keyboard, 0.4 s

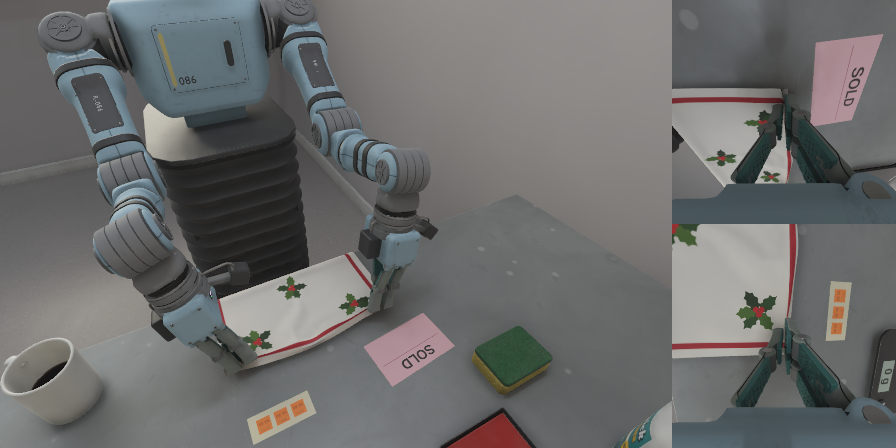R -158 467 269, 31 95 -4, 43 -18 -89, 2. L 61 470 373, -11 98 -19, 42 -13 -90, 2. Camera 504, -2 63 78, 100 3 0

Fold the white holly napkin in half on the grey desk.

R> d17 r43 s34 z3 L> d18 r43 s33 k1 q1 z3
